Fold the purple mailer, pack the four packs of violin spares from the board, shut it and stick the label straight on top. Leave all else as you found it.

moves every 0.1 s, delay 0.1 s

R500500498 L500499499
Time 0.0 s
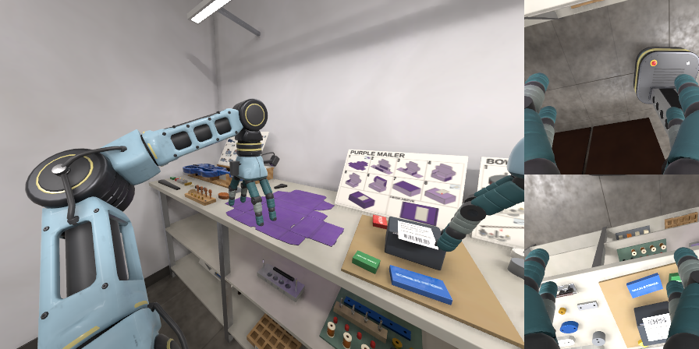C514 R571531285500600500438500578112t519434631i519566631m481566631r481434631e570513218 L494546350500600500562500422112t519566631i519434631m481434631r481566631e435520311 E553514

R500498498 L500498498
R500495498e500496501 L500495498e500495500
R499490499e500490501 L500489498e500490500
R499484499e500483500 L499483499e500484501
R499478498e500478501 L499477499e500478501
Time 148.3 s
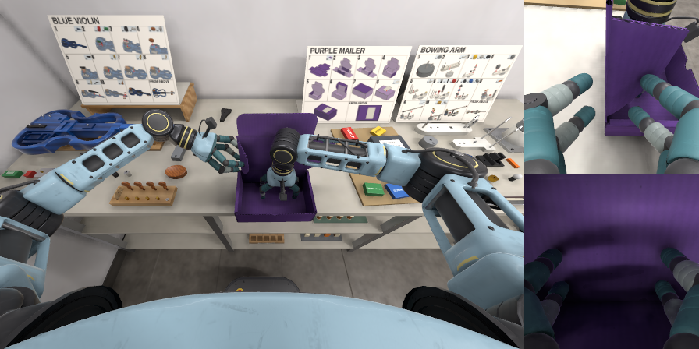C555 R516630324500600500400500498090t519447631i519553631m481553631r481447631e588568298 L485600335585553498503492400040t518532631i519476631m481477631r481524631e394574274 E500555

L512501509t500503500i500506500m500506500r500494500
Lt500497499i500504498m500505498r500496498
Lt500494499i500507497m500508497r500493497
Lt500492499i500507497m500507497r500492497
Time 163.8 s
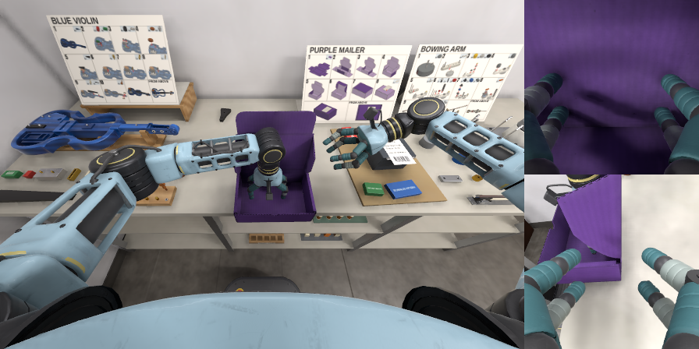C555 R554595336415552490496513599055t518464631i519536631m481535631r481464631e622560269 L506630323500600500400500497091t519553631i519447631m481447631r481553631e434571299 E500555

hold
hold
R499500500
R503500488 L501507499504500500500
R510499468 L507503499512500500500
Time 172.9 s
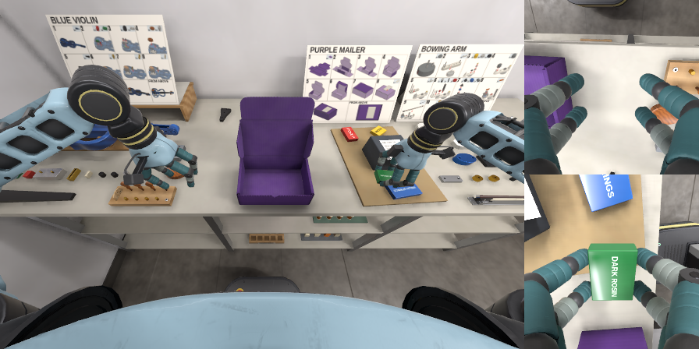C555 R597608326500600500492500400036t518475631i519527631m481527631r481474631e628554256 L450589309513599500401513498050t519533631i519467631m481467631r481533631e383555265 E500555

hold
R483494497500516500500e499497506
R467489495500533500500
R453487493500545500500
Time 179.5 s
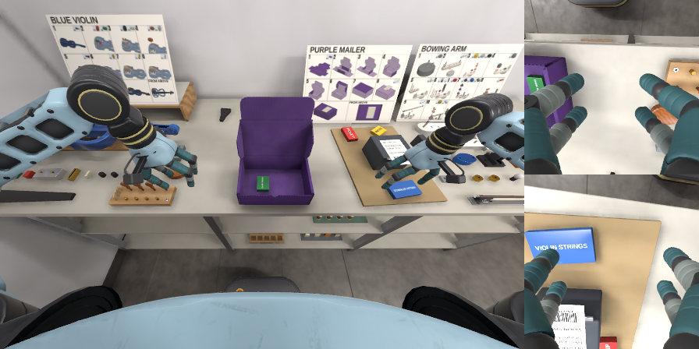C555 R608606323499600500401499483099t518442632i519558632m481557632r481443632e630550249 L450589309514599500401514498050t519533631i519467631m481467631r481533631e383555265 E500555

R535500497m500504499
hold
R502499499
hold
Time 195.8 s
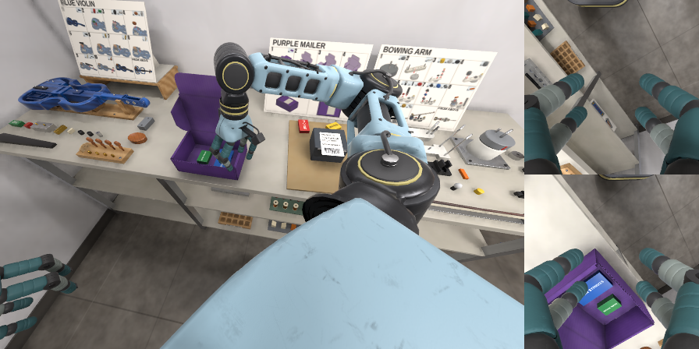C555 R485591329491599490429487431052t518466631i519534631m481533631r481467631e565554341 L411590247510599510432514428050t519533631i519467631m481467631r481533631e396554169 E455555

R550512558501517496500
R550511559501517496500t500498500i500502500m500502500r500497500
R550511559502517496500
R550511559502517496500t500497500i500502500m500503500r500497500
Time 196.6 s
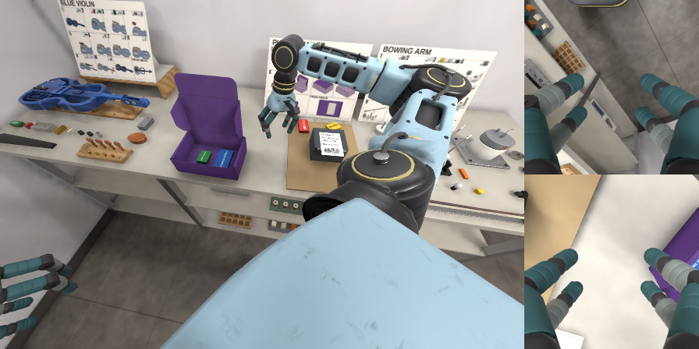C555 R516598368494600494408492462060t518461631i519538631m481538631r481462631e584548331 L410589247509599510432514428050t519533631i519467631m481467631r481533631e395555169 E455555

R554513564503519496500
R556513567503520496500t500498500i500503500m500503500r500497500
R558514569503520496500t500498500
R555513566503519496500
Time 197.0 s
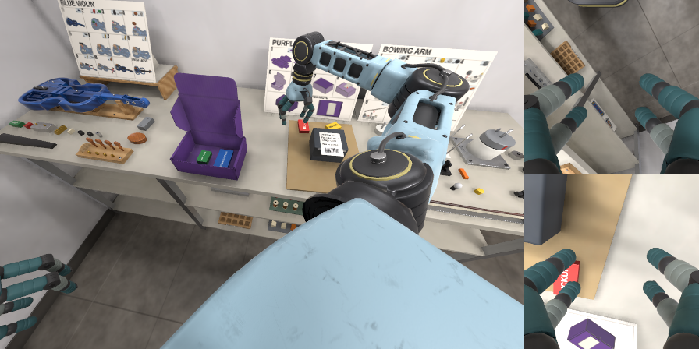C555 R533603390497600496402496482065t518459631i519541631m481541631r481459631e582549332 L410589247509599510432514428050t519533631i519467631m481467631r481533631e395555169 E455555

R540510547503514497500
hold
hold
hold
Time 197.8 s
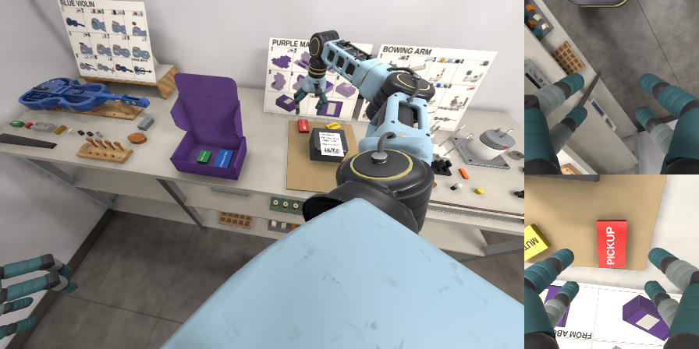C555 R547606408500600499400500500068t518458631i519542631m481542631r481458631e575553337 L410589247509599510432514428050t519533631i519467631m481467631r481533631e395555169 E455555

R501535501
R501547500e494507504
R501548500e493509503
R501540500501501500500
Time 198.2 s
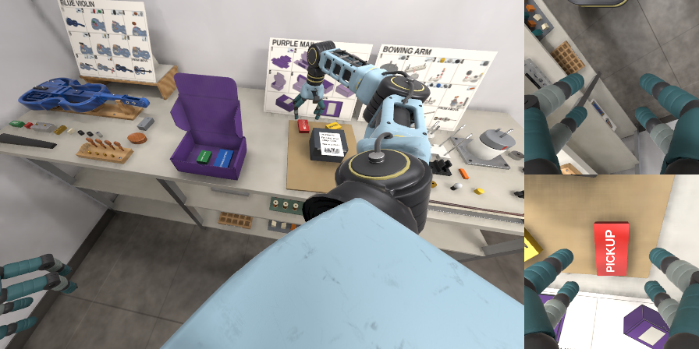C555 R547613408500600499400500500069t518457631i519542631m481542631r481458631e574555337 L410589247509599510432514428050t519533631i519467631m481467631r481533631e395555169 E455555

R500531499
R500519498
hold
hold
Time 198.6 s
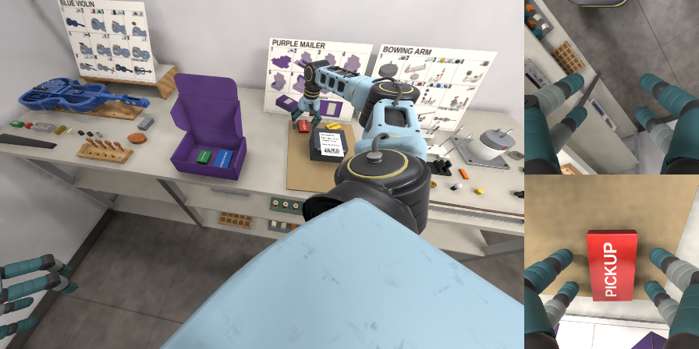C555 R547626409500600500400500501069t518457631i519543631m481542631r481458631e572558337 L410590247509599510432514428050t519533631i519467631m481467631r481533631e395555168 E455555

Rt500507500i500494500m500494500r500506500
Rt500513500i500488500m500488500r500512500
Ri500488500m500488500r500512500
Rt500512500i500488500m500488500r500512500
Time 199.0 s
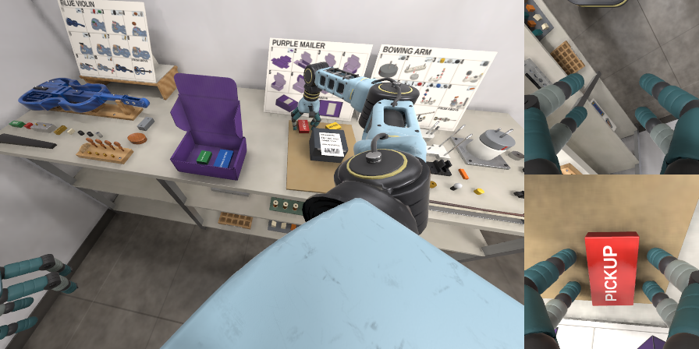C555 R547628409500600500400500501059t518463631i519538631m481538631r481462631e572558337 L410590247509599510432514428050t519533631i519467631m481467631r481533631e395555168 E455555

hold
Rt500506499i500491498m500491498r500509498
Rt500510498i500483496m500483496r500517496
Rt500515496i500477493m500477493r500522493
R500498499t500514496
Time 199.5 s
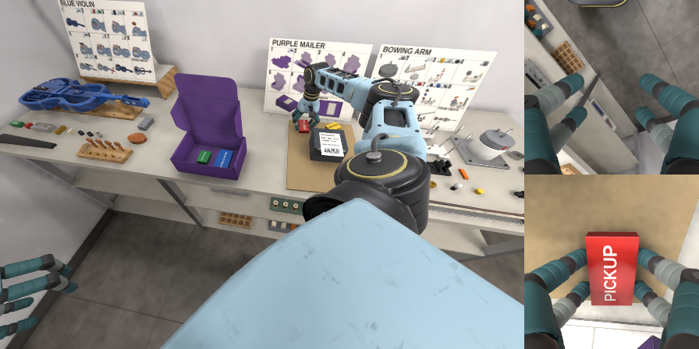C555 R547628409500600500400500501040t518473631i519529631m481528631r481472631e572558337 L410590247509599510432514428050t519533631i519467631m481467631r481533631e395555168 E455555

R500493499
R500486499
R500473499
R501461498
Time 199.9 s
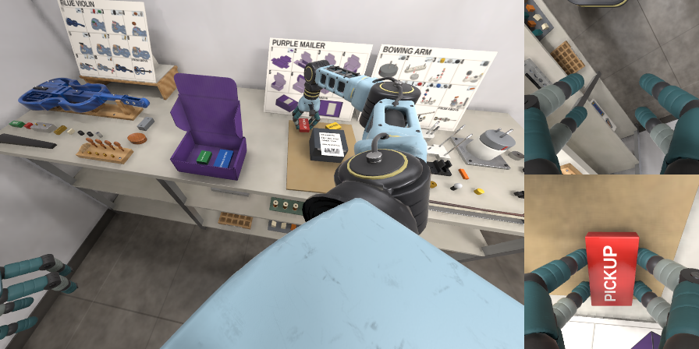C555 R547626409500600500400500501038t518474630i519528631m481527631r481473630e572557337 L410590247509599510432514428050t519533631i519467631m481467631r481533631e395555168 E455555

R501452498
R500452498
R500464498
hold
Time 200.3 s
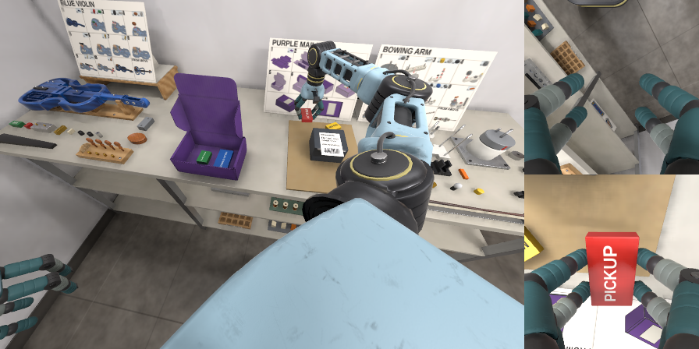C555 R547611409500600500400500501038t518474630i519528631m481527631r481473630e574554337 L410590247509599510432514428050t519533631i519467631m481467631r481533631e395555168 E455555

hold
R500498499
hold
hold
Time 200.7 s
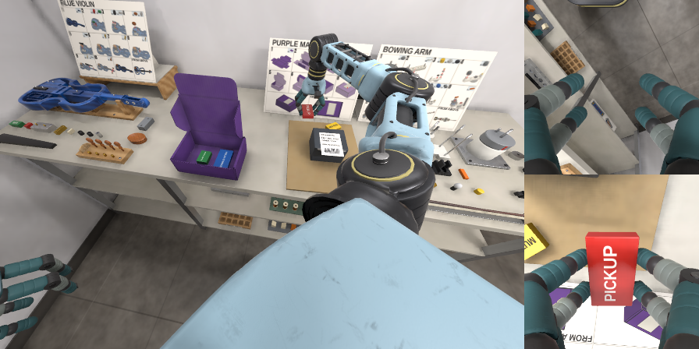C555 R547608409500600500400500501038t518474630i519528631m481527631r481473630e575553336 L410590247509599510432514428050t519533631i519467631m481467631r481533631e395555168 E455555

hold
hold
R499498498
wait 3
R482494477500501500500
R464490455500503500500
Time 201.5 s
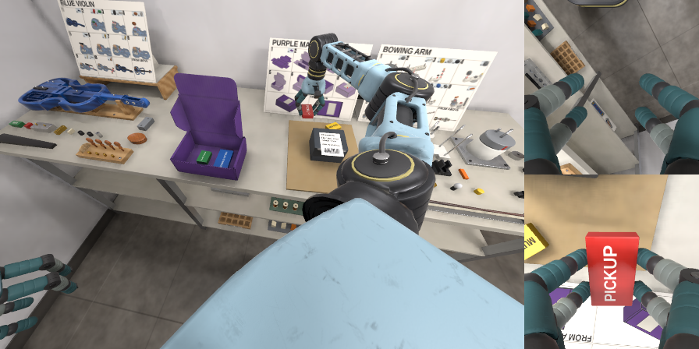C555 R547608408500600500400500501038t518474630i519528631m481527631r481473630e575553337 L410590247509599510432514428050t519533631i519467631m481467631r481533631e395555168 E455555

R450487437500504500500
R446486430499504500500
R444491428499504501500
R444498428498504501500
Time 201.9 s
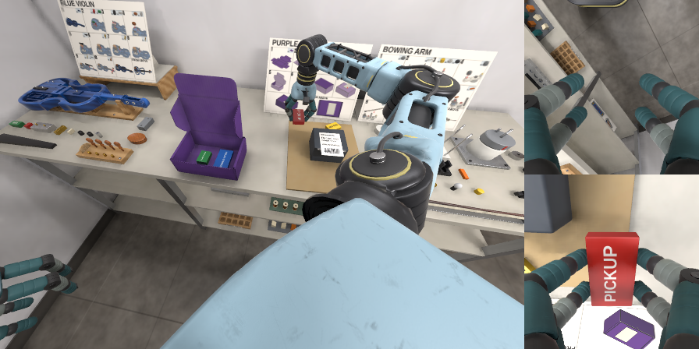C555 R536606395500600501400500504038t518474630i519528631m481527631r481473630e582549332 L410590247509599510432514428050t519533631i519467631m481467631r481533631e395555168 E455555

R444503428498505501500
R444505429498505501500
R444502429499505501500
R443499429499504501500
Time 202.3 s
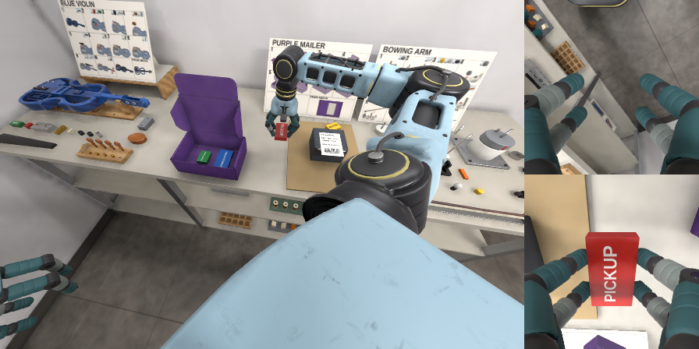C555 R516605370500600501400500510038t518474630i519528631m481527631r481473630e583549331 L410590247509599510432514428050t519533631i519467631m481467631r481533631e395555169 E455555

R442497433499504500500e466517522
R440497441499504500500
R438497460
R436498479499502501500
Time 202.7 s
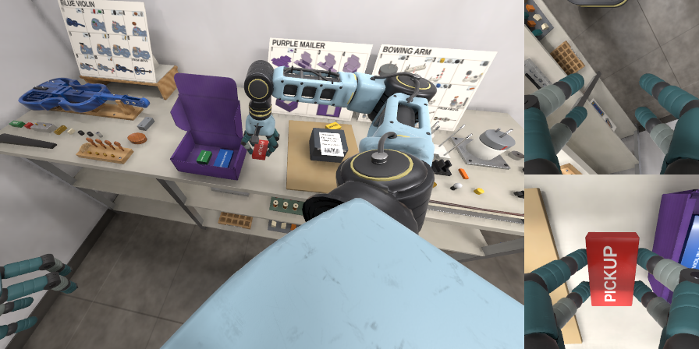C555 R498605348500600501401500514038t518474630i519528631m481527631r481473630e573554337 L410589247509599510432514428050t519533631i519467631m481467631r481533631e395555169 E455555

R434499496
R433500507
R441503519
R451507528
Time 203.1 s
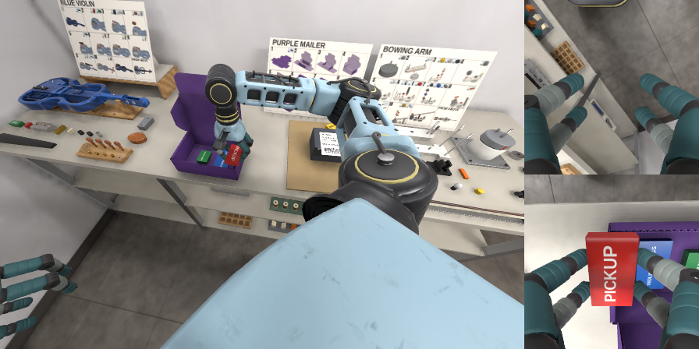C555 R477604344500600499401501516038t518474630i519528631m481527631r481473630e553560344 L411589247509599510432514428050t519533631i519467631m481467631r481533631e396554169 E455555

R467514536
R480523537
R491536527
R498545515
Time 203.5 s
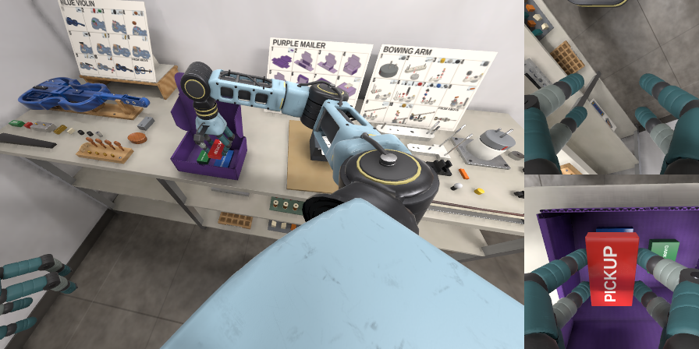C555 R464607352501600499401501516038t518474630i519528631m481527631r481473630e539563344 L411589247509599510432514428050t519533631i519467631m481467631r481533631e396554169 E455555

R501541506
R502531502e500508498
R501521500
R501515500t500510497i500484495m500484495r500515496
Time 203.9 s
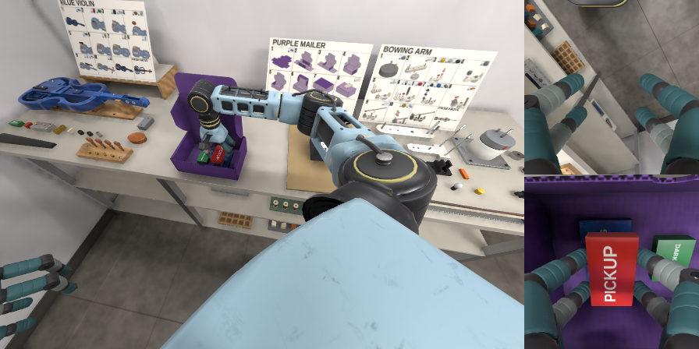C555 R462621357500600499401500516038t518474630i519528631m481527631r481473630e538567343 L411589247509599510432514428050t519533631i519467631m481467631r481533631e396554168 E455555

R501509500t500503499i500494499m500494499r500505499
Rt500499500i500501500m500501500r500499500
Rt500497500i500503500m500503500r500497500
Rt500495500i500505500m500505500r500495500
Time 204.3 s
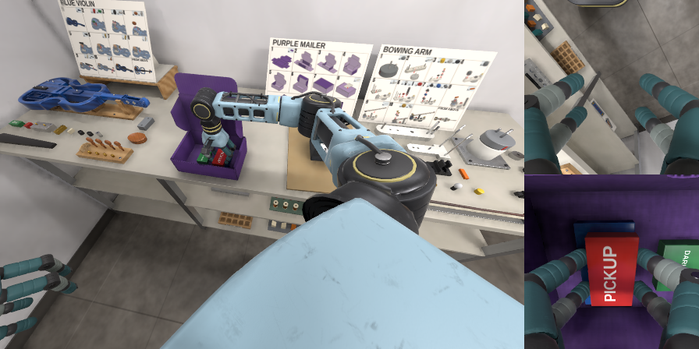C555 R462625357500600500401500516040t518472630i519529631m481528631r481472631e538568343 L411590247509599510432514428050t519533631i519467631m481467631r481533631e396554168 E455555

Rt500492500i500508500m500508500r500492500
Ri500506500m500506500r500494500
Ri500503500
hold
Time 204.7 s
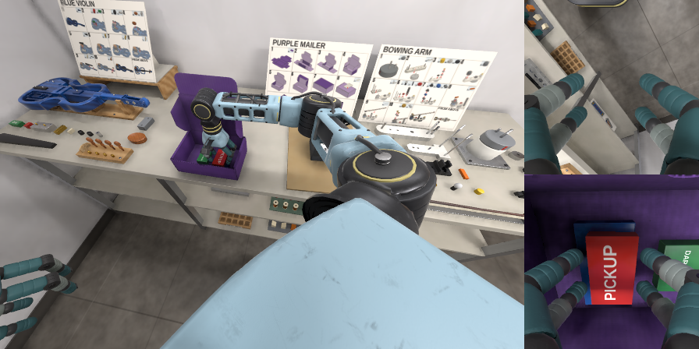C555 R462625357500600500401500516054t518465630i519535631m481535631r481465631e538568343 L411590247509599510432514428050t519533631i519467631m481467631r481533631e396554168 E455555

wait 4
R502500500
hold
hold
hold
R501481499
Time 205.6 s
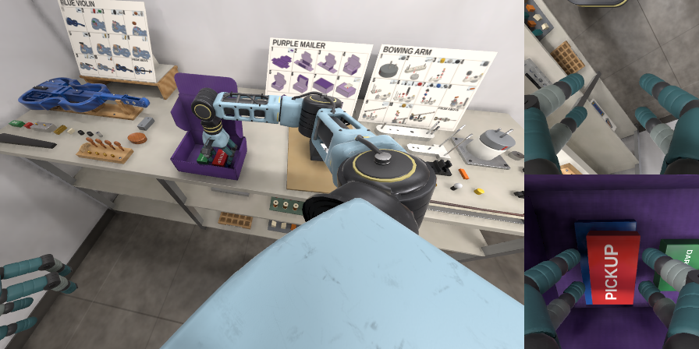C555 R463625358500600500401500516056t518464630i519536631m481536631r481464631e538568343 L411590247509599510432514428050t519533631i519467631m481467631r481533631e396554168 E455555

R501463497
R500449491
R503448483
R514456474
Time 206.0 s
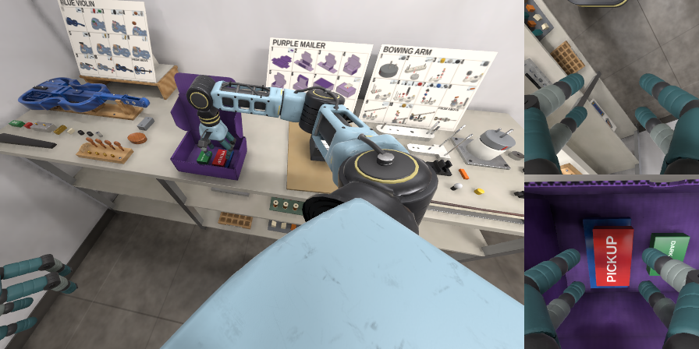C555 R463614356499600500401499516056t518464630i519536631m481536631r481464631e539565343 L411590247510599510432514428050t519533631i519467631m481467631r481533631e396554168 E455555

R531467468
R552479470
R570488477e567484492
R578494489499502499500
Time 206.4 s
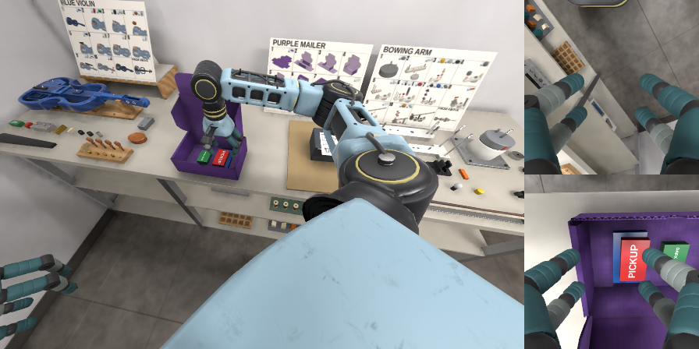C555 R473604347499600501401499516056t518464630i519536631m481536631r481464631e547562344 L411590247510599510432514428050t519533631i519467631m481467631r481533631e396554168 E455555

R579497500499505499500i500501500m500501500
R574498515499510499500
R569499527499514499500r500499500
R565500536499516499500
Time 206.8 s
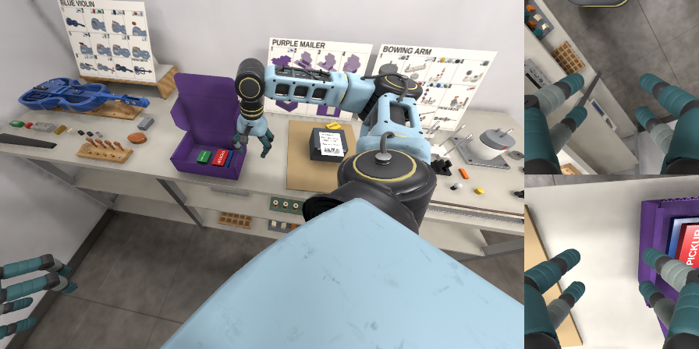C555 R497603349499600501403499523056t518464630i519536631m481536631r481464631e571554339 L410589247510599510432514428050t519533631i519467631m481467631r481533631e395555169 E455555

R564500540499518499500t500499500i500501500m500501500r500498500
R563500541500518499500
R563500541500518499500t500498500i500502500m500502500
R563500541500518499500
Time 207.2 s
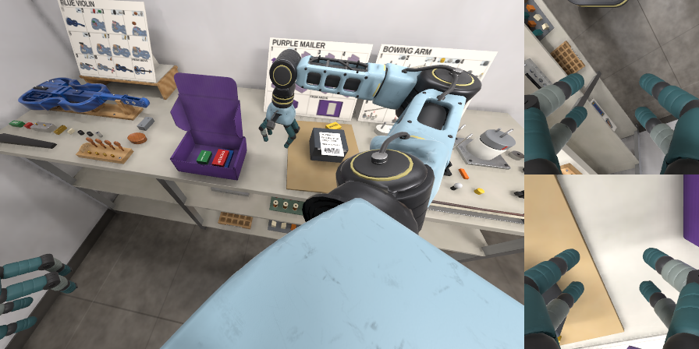C555 R515603361499600500408499539057t518463630i519537631m481537631r481463631e585547329 L410589247510599510432514428050t519533631i519467631m481467631r481533631e395555169 E455555

R563500541500518499500r500499500
R563500541501518499500
R563499542501518499500t500499500i500501500m500501500r500498500
R564500543501518499500
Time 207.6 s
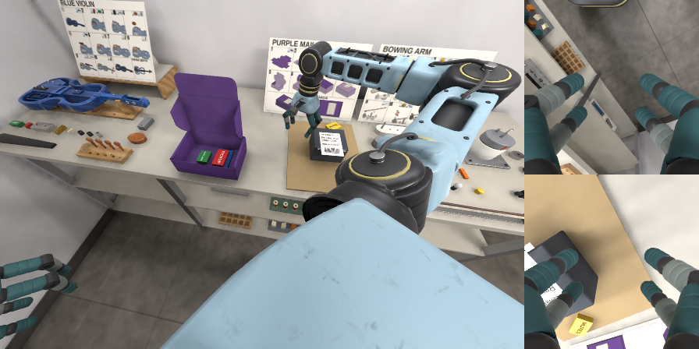C555 R538603377499600499419500559060t518462630i519538631m481538631r481462631e591542323 L410589247509599510432514428050t519533631i519467631m481467631r481533631e395555169 E455555

R566500544501519499500i500502500m500502500
R569500546501520499500m500501500
R572500548501520499500t500498500m500502500r500498500
R573500549501521499500
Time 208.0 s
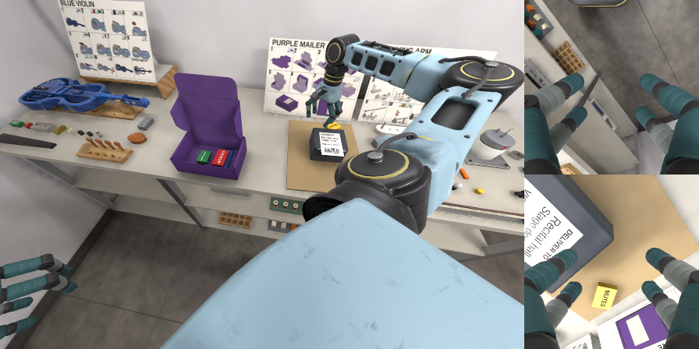C555 R559604392499600499434500575062t518461630i519539631m481539631r481461631e592542323 L410589247509599510432514428050t519533631i519467631m481467631r481533631e395555169 E455555

R570500547501520499500
R550501532501515499500
hold
R509501504
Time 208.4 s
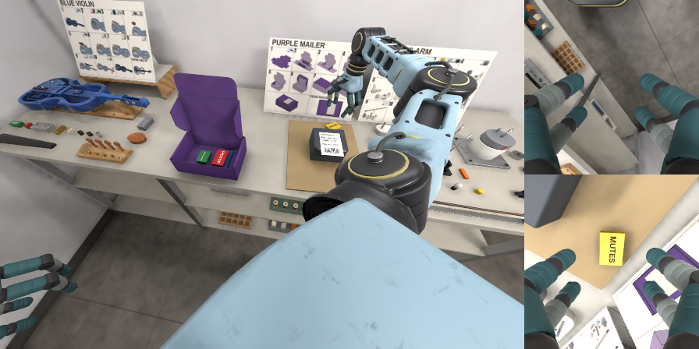C555 R579604407498600499450500587064t518459630i519540631m481540631r481460631e584547330 L410589247509599510432514428050t519533631i519467631m481467631r481533631e395555168 E455555

hold
hold
hold
R501514499500501500500i500501500
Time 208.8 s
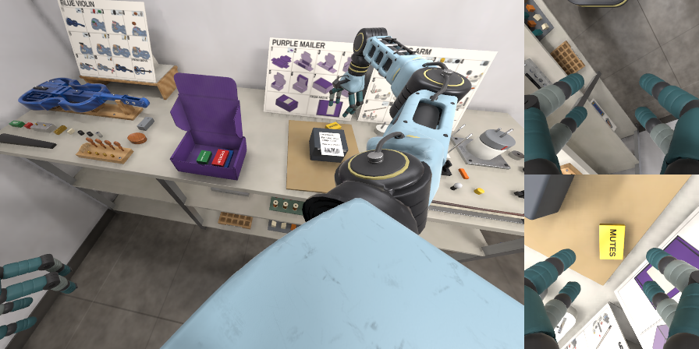C555 R580604408500600500451500587064t518459630i519540631m481540631r481459631e583548331 L410589247509599510432514428050t519533631i519467631m481467631r481533631e395555169 E455555

R502528500500502500500
R502539500500503500500
R502542500500503500500i500501500
R501541499
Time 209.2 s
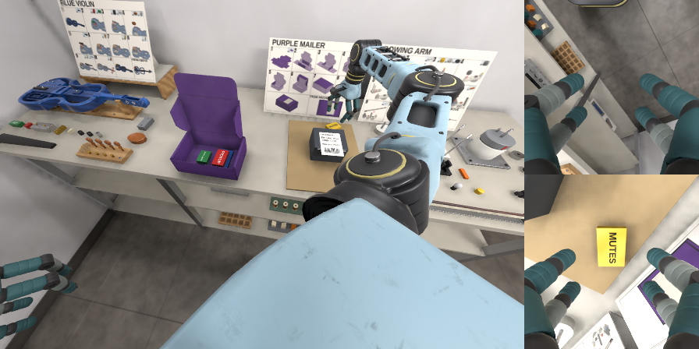C555 R581611408500600500453500588065t518459630i519540631m481540631r481459631e582550332 L410589247509599510432514428050t519533631i519467631m481467631r481533631e395555169 E455555

R501538499
R500531498
R500523498
R500513498
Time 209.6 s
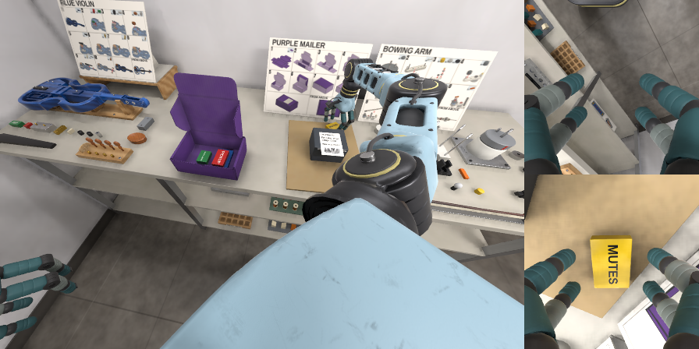C555 R581625408499600499455500589065t518459630i519541631m481540631r481459631e580553333 L410589247509599510432514428050t519533631i519467631m481467631r481533631e395555168 E455555

hold
R500501499
Rt500507500i500494500m500494500r500507500
Rt500513500i500487500m500488500r500513500
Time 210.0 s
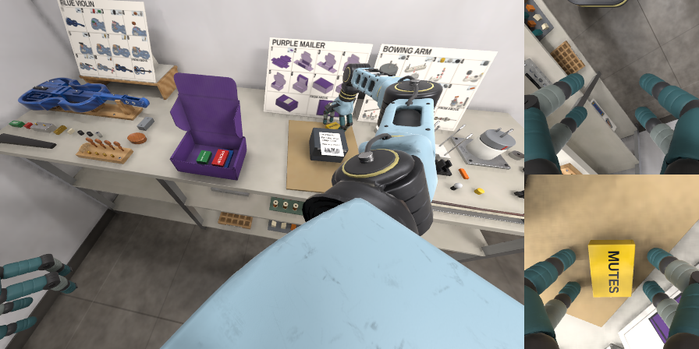C555 R581628408500600500454500589065t518459630i519541631m481540631r481459631e579555333 L410589247509599510432514428050t519533631i519467631m481467631r481533631e395555168 E455555

Rm500488500
Rt500512500i500488500m500488500r500512500
Rt500504500i500495500m500499500r500504500
Rt500504500i500493499m500493499r500507499
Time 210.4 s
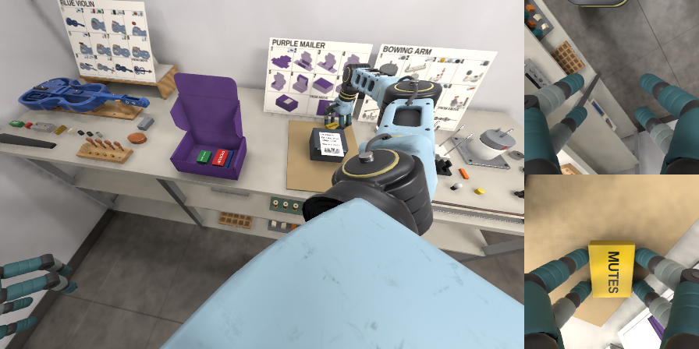C555 R581628408499600500454500589038t518474631i519528631m481529631r481473631e579555333 L410589247509599510432514428050t519533631i519467631m481467631r481533631e395555169 E455555

R500498498t500506499i500489498m500489498r500510498
R500493499t500508498i500486497m500486497r500512497
R500485499t500509498i500486496m500486497r500513497
R500470499t500510498i500485496m500486497r500514497
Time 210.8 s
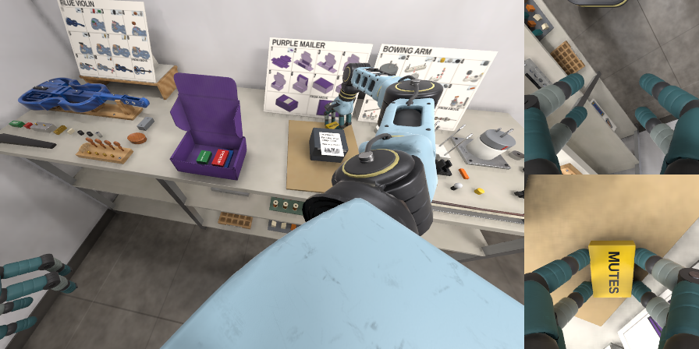C555 R581627408499600500454500589035t518475631i519526631m481526631r481475630e579554333 L410589247509599510432514428050t519533631i519467631m481467631r481533631e395555168 E455555

R500456498t500510497i500484495m500485496r500516496
R500446498t500511497i500483495m500484495r500517495
R501445498t500512497i500481495m500482495r500518495
R501460498t500513496i500480494m500481494r500519494
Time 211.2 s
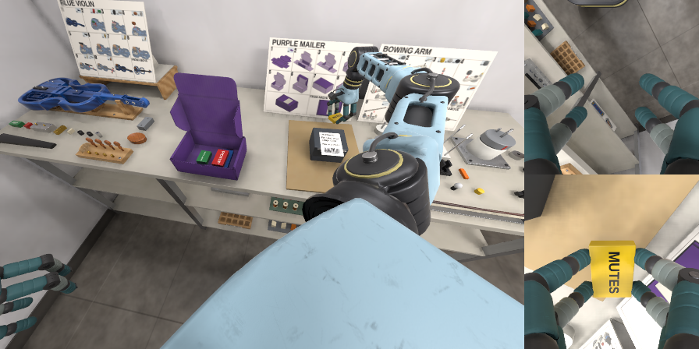C555 R581616408500600500454500589035t518475630i519526631m481526631r481475631e582551332 L410589247509599510432514428050t519533631i519467631m481467631r481533631e395555168 E455555

Ri500478493m500480493r500520493
R500491499t500514496m500478493r500521493
R500497499i500477493
hold
